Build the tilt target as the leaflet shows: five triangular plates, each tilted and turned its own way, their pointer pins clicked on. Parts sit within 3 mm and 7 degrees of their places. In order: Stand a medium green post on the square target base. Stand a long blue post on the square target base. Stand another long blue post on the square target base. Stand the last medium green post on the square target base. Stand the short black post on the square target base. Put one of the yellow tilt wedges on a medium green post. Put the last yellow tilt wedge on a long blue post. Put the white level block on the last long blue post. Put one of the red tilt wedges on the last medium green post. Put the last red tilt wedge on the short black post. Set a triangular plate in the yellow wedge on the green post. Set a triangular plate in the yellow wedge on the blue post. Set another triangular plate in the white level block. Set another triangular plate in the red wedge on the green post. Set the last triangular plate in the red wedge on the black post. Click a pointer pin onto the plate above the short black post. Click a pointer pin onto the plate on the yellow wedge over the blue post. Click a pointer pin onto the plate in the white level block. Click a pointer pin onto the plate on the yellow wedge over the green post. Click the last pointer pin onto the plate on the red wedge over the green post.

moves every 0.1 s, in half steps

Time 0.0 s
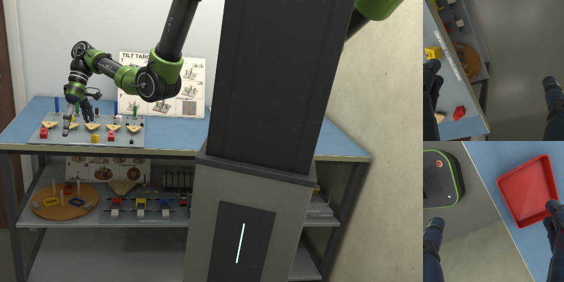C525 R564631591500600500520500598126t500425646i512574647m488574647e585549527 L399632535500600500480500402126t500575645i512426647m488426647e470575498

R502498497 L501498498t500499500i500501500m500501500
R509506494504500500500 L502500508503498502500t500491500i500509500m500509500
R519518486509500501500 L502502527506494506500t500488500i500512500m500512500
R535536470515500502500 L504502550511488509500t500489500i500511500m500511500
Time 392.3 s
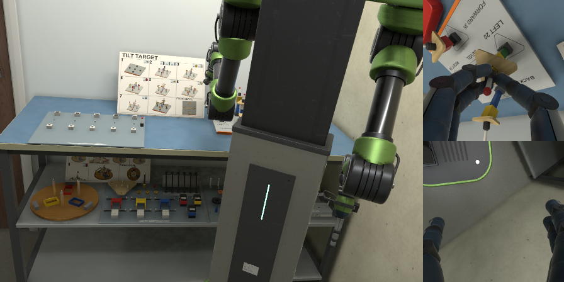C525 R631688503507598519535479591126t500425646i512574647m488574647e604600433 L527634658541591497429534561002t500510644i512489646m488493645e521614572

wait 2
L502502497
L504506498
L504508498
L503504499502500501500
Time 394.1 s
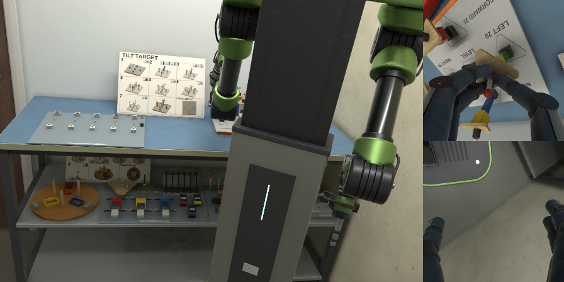C525 R631688503507598519535479591126t500425646i512574647m488574647e604600433 L530637658533594498417531547001t500510644i512490645m488494644e524614573

Li500512495
L507516497497494498500
L505510496499502497500t500489496i500511497m500508497
L502506497500506496500
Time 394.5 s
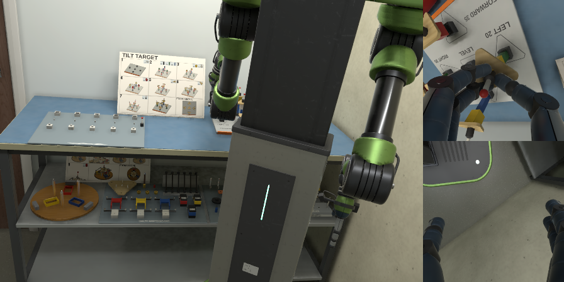C525 R631688503507598519535479591126t500425646i512574647m488574647e604600433 L529638658534594499415532541000t500509643i512489646m488494645e524614573

L499504497500506493500
L496500495501504491500i500513495m500507497
L493498496500502488500
L493496496502500489500
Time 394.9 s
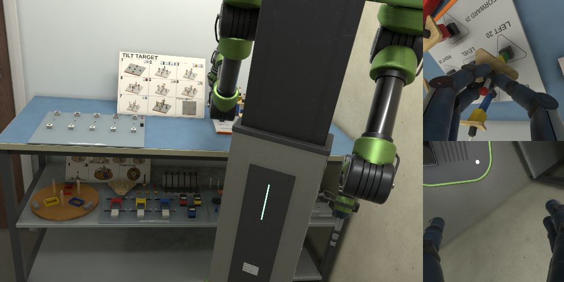C525 R631688503507598519535479591126t500425646i512574647m488574647e604600433 L529637658538592498417535544000t500509643i512489646m488494645e523614573

L495496497
Lt500490495i500512495m500506497
Lt500490496m500505498
Lt500491496i500511496
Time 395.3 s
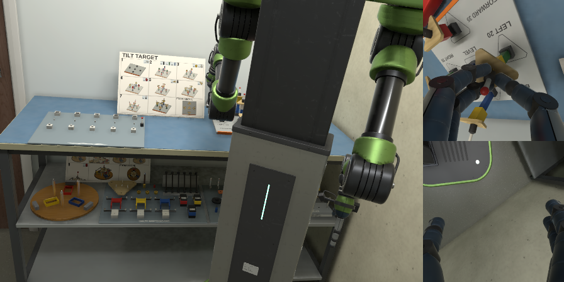C525 R631688503507598519535479591126t500425646i512574647m488574647e604600433 L528637658541591499418537544001t500509644i512489646m488494645e522614572

hold
Lt500495498i500506498m500503499
L499496497501500503500t500499500i500501500m500501500
L499494497503498507500t500501500i500499500m500499500
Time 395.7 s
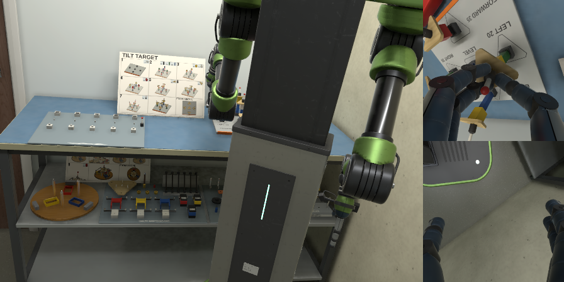C525 R631688503507598519535479591126t500425646i512574647m488574647e604600433 L528637658541591499418537544002t500510644i512488647m488494645e522614572

L499492497505498510500t500502500i500497500m500497500
L499490497505498510500t500503499i500496499m500496499
L499488497504498509500t500504500m500496500
L499488497t500502500i500498499m500496500
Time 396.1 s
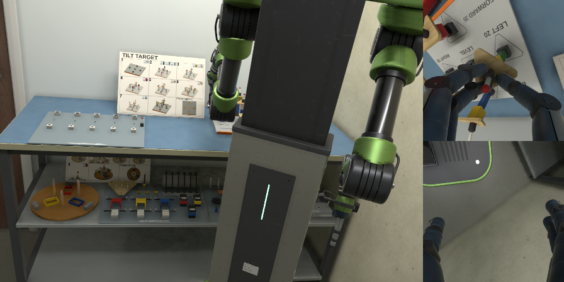C525 R631688503507598519535479591126t500425646i512574647m488574647e604600433 L527636658535594502416531544008t500513644i512484646m488491645e523615571

L497490498502500504500t500501500i500499500m500496501
L497492498t500502501m500495501
Lt500503501m500495501
Lt500503501m500496501
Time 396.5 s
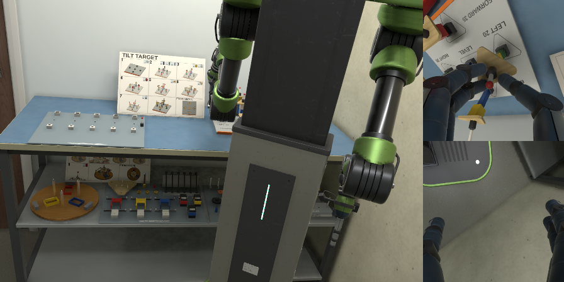C525 R631688503507598519535479591126t500425646i512574647m488574647e604600433 L527635658534594502415529544012t500515644i512483646m488487645e524615571

Lt500503501m500497501
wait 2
Lt500505500i500496500m500495500
hold
Lt500504500i500496500
hold
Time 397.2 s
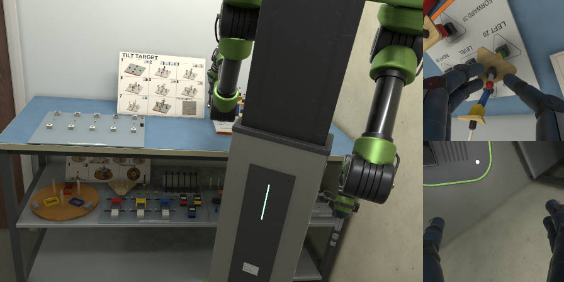C525 R631688503507598519535479591126t500425646i512574647m488574647e604600433 L527635658534594502415529544025t500522645i512480646m488480646e524615571

L498498499499500497500
L493496500499500494500
L488496500498500492500
L486498500498502489500
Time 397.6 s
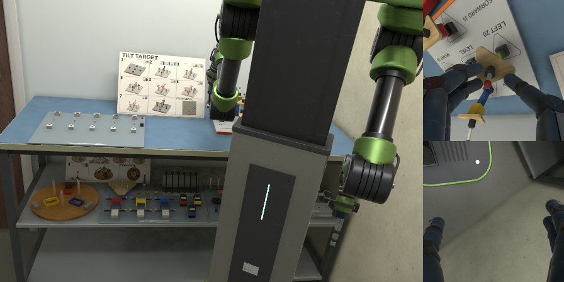C525 R631688503507598519535479591126t500425646i512574647m488574647e604600433 L526634658536593502416532544026t500522645i512479646m488479646e523614572

L486500500499502490500
L486502503
L488502504499500497500
L491502504
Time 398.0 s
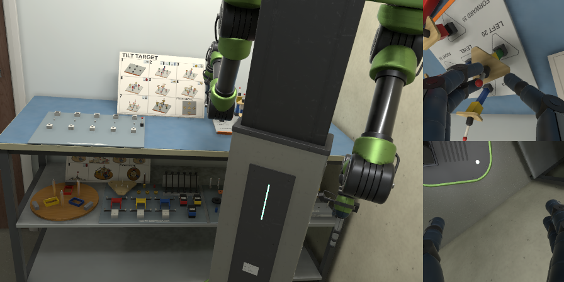C525 R631688503507598519535479591126t500425646i512574647m488574647e604600433 L524635659540592501418536544026t500522645i512479646m488479646e521614573

L491502504
hold
L496500500
hold
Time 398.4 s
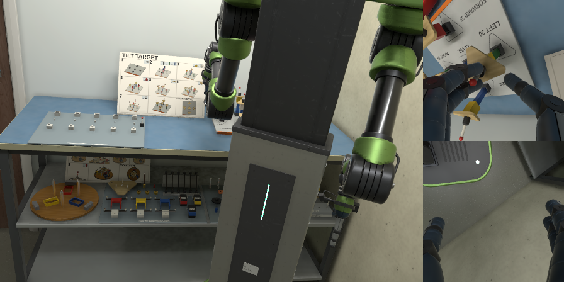C525 R631688503507598519535479591126t500425646i512574647m488574647e604600433 L522635660540591501418536544026t500522645i512479646m488479646e520614573

hold
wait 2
L503500499
L506502499501500503500
L507500500500500507500
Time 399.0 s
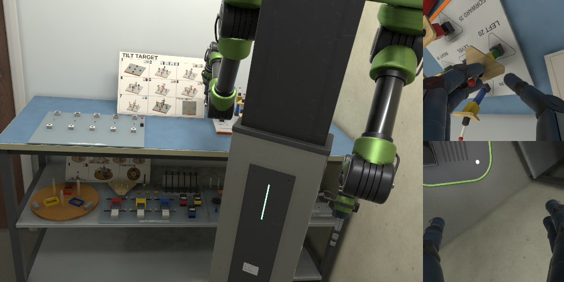C525 R631688503507598519535479591126t500425646i512574647m488574647e604600433 L523635660540592501418535544026t500522645i512479646m488479646e521614573

L510500499498500511500
L510500499498500511500
L510502499499500509500
L507506500500500507500m500499501
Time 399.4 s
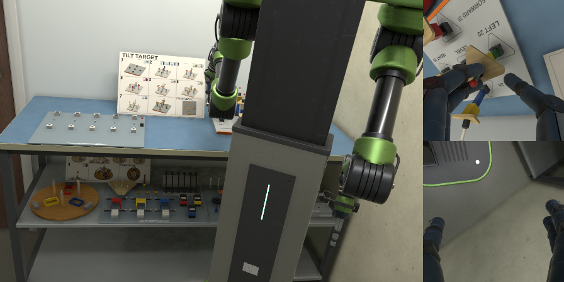C525 R631688503507598519535479591126t500425646i512574647m488574647e604600433 L524635660534594500416531544026t500522645i512479646m488479646e522613574

L506508499i500499501
L506510499m500498501
L506512499499500502500
Li500497501
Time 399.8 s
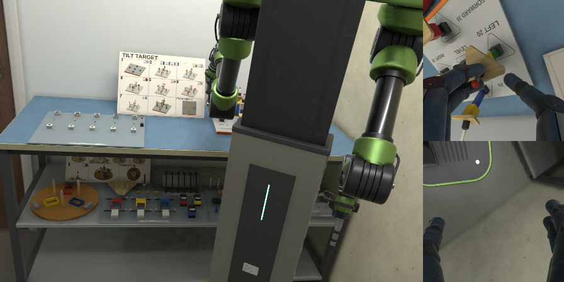C525 R631688503507598519535479591126t500425646i512574647m488574647e604600433 L524635660533594500415530544025t500522645i512480646m488480646e523613574

L506512499i500497502m500496502
hold
Li500496502
L503508499m500495502
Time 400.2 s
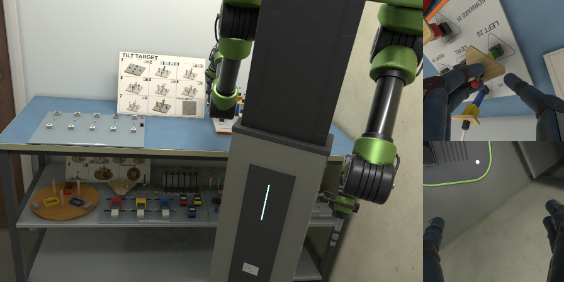C525 R631688503507598519535479591126t500425646i512574647m488574647e604600433 L524635660533594500415530544025t500522645i512480646m488480646e523613574

L498506499501500498500
L495504497502500494500i500495502m500495502
L492502497501500491500i500496502m500495502
L490500496500500488500
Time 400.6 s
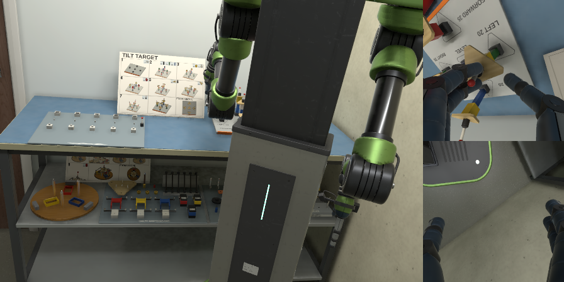C525 R631688503507598519535479591126t500425646i512574647m488574647e604600433 L523635660537593500417533544028t500522645i512477647m488477647e522613574

L493498496501500491500
L500494493502500494500
L507492493i500501500m500499500
L510492492i500502499m500502499
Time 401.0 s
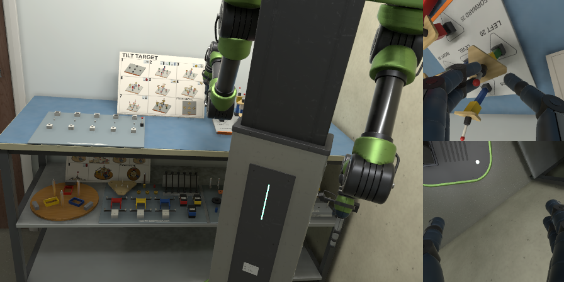C525 R631688503507598519535479591126t500425646i512574647m488574647e604600433 L523635659540591501418536544030t500522645i512476648m488475648e521614573

L513494491m500503499
L510494492i500502499m500503499
hold
hold
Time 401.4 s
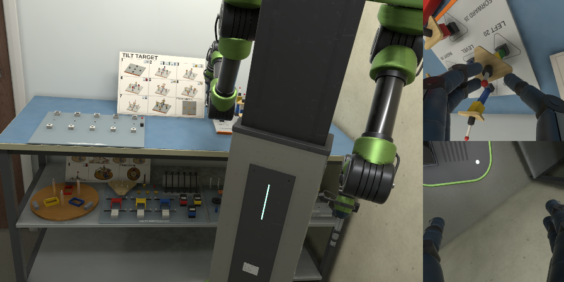C525 R631688503507598519535479591126t500425646i512574647m488574647e604600433 L525634658540592501418536544027t500522645i512478647m488478647e521614573

hold
L497486498
L490470496
L482446495
L471432493502498501500t500497501i500504500m500504500
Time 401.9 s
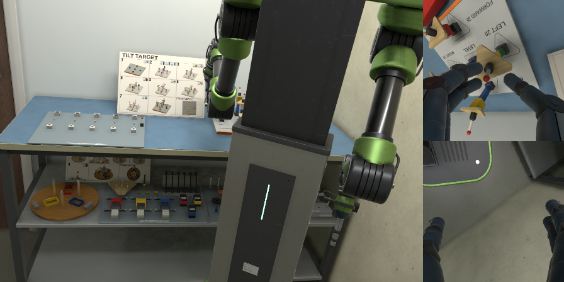C525 R631688503507598519535479591126t500425646i512574647m488574647e604600433 L523630658540592501418536544027t500522645i512478647m488478647e521613574

L444436483511492505500t500496499i500504499m500504499
L418456472521486508500t500498500i500503500m500503500
L396484458525478513500
L389506451524472518500
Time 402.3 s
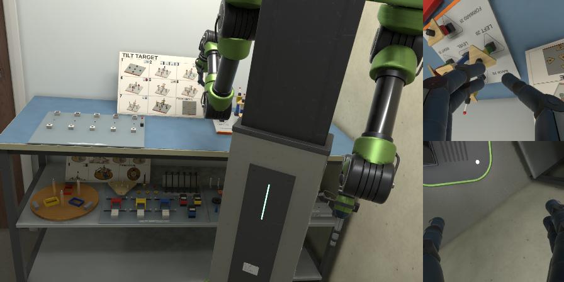C525 R631688503507598519535480591126t500425646i512574647m488574647e604600433 L513622656537592510414530542021t500519645i512481647m488481647e517615571

L385522446520468520500
L385528446517466522500
L386532444509466523500
L386534444502466523500
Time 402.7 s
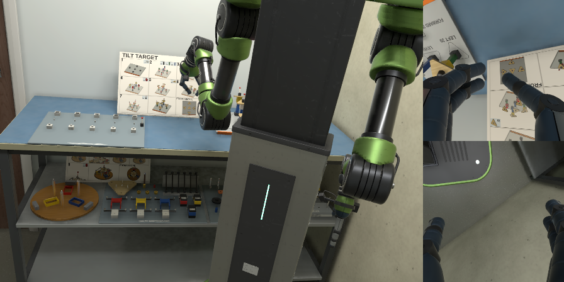C525 R631688503507598519535479591126t500425646i512574647m488574647e604600433 L490626646520594528404513525021t500520645i512481647m488481647e516620557

L386536444494466520500
L383536445488468516500
L385536446481468511500
L385536446477470507500
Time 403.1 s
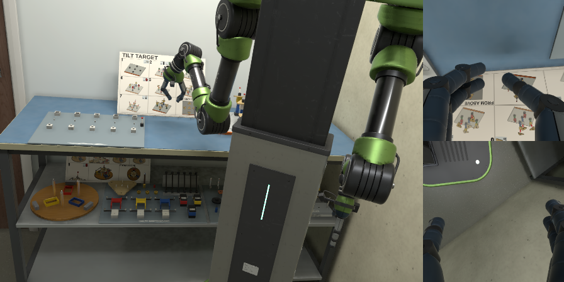C525 R631688503507598519535479591126t500425646i512574647m488574647e604600433 L469633635505597525400504505021t500520645i512481647m488481647e514621553

L386538444472470503500
L389538443469472500500
L397538446470478495500
L408536451473486490500
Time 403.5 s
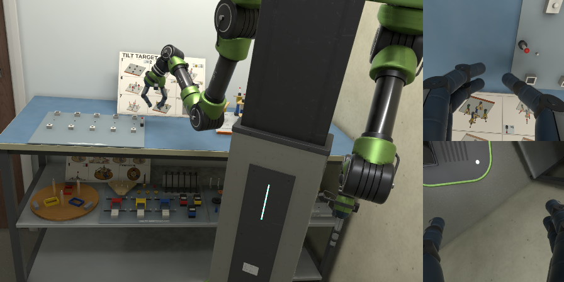C525 R631688503507598519535479591126t500425646i512574647m488574647e604600433 L450640625503600508401504488021t500520645i512481647m488481647e508619557

L428534461
L450530471
L474520481497500501500
hold
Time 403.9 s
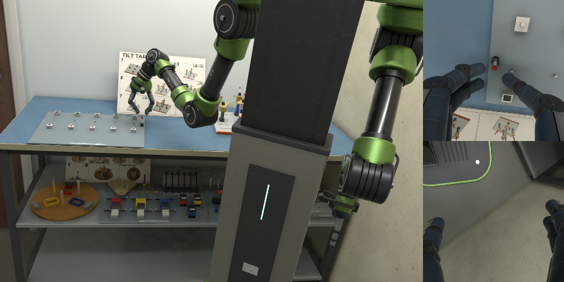C525 R631688503508598519535479591126t500425646i512574647m488574647e604600433 L439645619507600501402507484021t500520645i512481647m488481647e503617558

hold
L503498499500500500500
hold
L501500498
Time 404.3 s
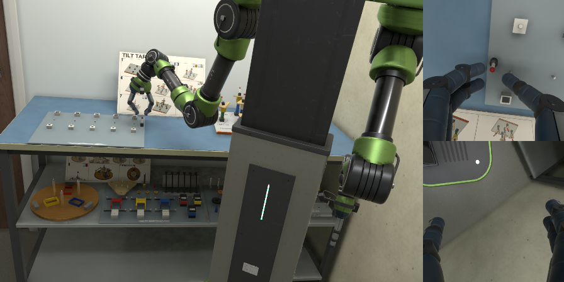C525 R631688503507598519535479591126t500425646i512574647m488574647e604600433 L439646619507600501401507484021t500520645i512481647m488481647e503617558

L501510498
L501524498
L503540499
L503552499
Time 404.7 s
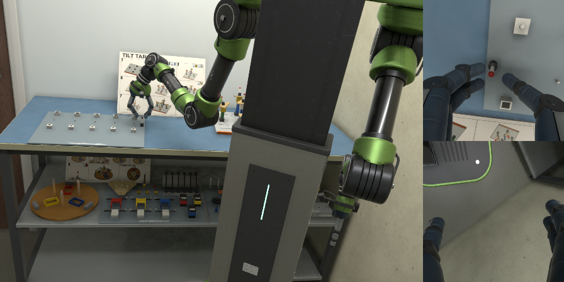C525 R631688503507598519535479591126t500425646i512574647m488574647e604600433 L439649619507600501402507484021t500520645i512481647m488481647e504618557

L503554499
L501548498
L501532498
L500520500
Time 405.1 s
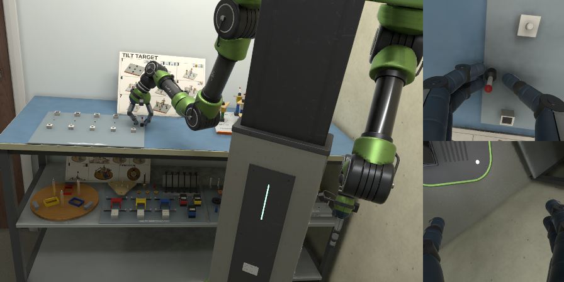C525 R631688503507598519535479591126t500425646i512574647m488574647e604600433 L439658619507600501401507484021t500520645i512481647m488481647e505618555

hold
hold
hold
Lt500496500i500505500m500505500
Lt500495500i500506500m500506500
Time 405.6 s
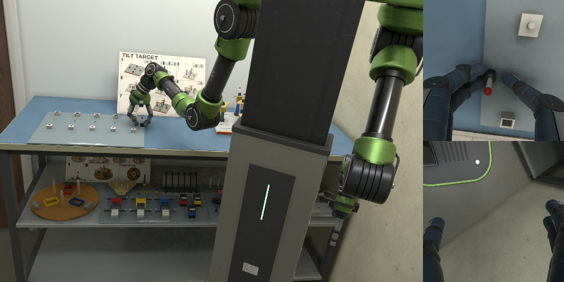C525 R631688503507598519535479591126t500425646i512574647m488574647e604600433 L439659619507600501401507484018t500518645i512483647m488483647e505618555

hold
Lt500495500i500506500m500506500
Lt500495500
Lt500498499i500502499m500502499
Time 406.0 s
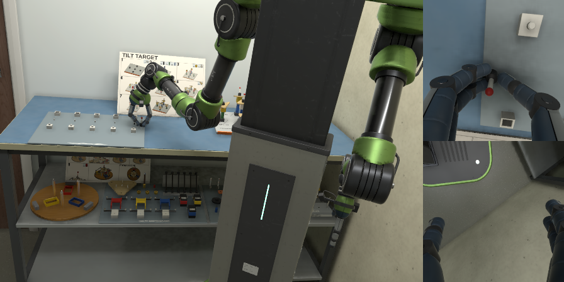C525 R631688503507598519535479591126t500425646i512574647m488574647e604600433 L439659619507600501401507484008t500513646i512489647m488488647e505618555

Lt500494497i500506497m500505497
Lt500489495i500509496m500509496
Lt500487495i500510496m500510496
Lt500487494i500510496m500511496
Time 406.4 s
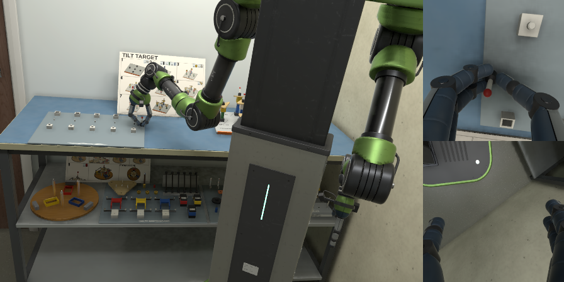C525 R631688503507598519535479591126t500425646i512574647m488574647e604600433 L439659619507600501401507484003t500510644i512491646m488490646e505618555

Lm500512495
Li500510496
hold
hold
L501488498
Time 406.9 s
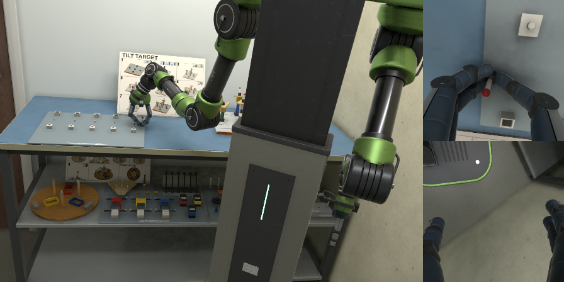C525 R631688503507598519535479591126t500425646i512574647m488574647e604600433 L439659619507600501401507484002t500510644i512491646m488490646e505618555

L505474496
L521460492
L544450487499502502500
L572440484498506503500
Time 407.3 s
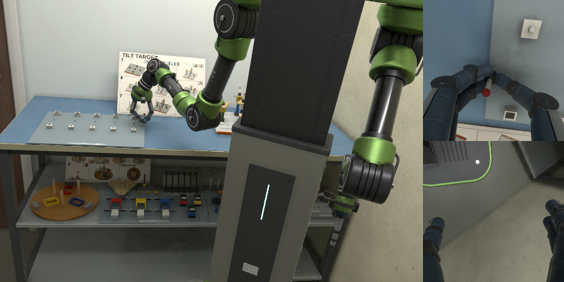C525 R631688503508598519535479591126t500425646i512574647m488574647e604600433 L441655619507600501401507484002t500510644i512491646m488490646e506619555

L593434484497514508500
L610436487495522511500
L619442493494530513500
L623446497493534515500
